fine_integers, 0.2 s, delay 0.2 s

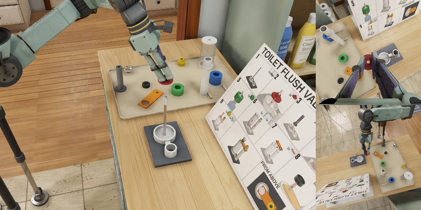R 723 -234 1048, 41 -22 -89, -47 -88 0, 17. Base. Camera 513 -931 1565, 19 72 -66, 97 -25 1
72285,-23442,104816,28554,-7079,7012,1661,0,0,0

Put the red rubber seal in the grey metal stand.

70382,-30637,108055,27975,-8524,6865,821,-19,17,4
